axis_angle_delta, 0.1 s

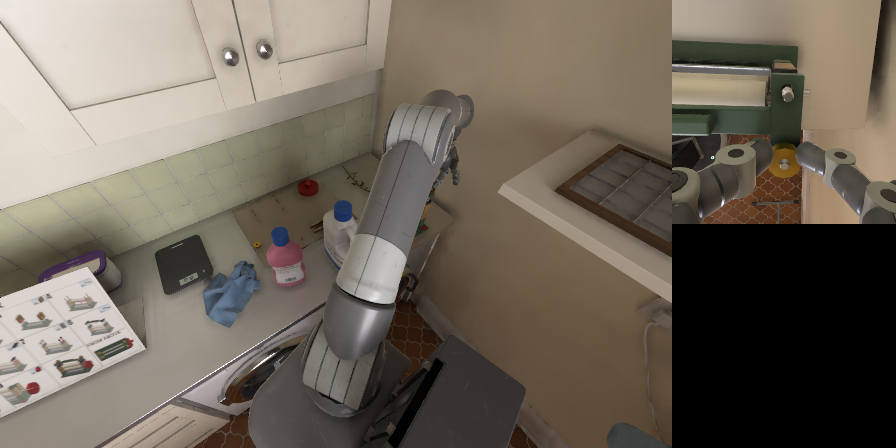R 217 -679 222, -1 -4 -100, -32 -95 4, 16, tips 0 -20 174, 30 95 176, 0 19 178, -30 100 175. Base. Head -49 49. Camera -7 97 861, 43 -49 -76, -75 -66 0

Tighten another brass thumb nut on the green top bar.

position: -0.7 0.1 0.0; rotation: -0.01 0.05 -1.00 11.2; gripper: 0.1; thumb: 0.0 2.5 -1.2; index: 0.0 0.0 0.0; middle: 0.0 -4.2 -2.3; ring: 0.0 -0.2 0.1
base: 0.0 0.0 0.0
head: 0.1 0.0
